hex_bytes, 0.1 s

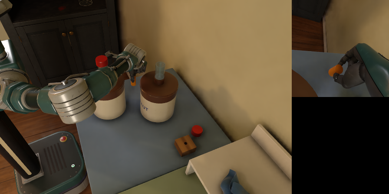R -49 659 758, -6 100 -2, 14 3 99, 9, tips 15 31 124, 15 64 125, 7 45 63, -10 42 56, -22 41 51. Camera 1491, 1 72 69, 100 -1 0

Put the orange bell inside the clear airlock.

8017FA743800800800FFF800800800800800800800800800800800800800800800
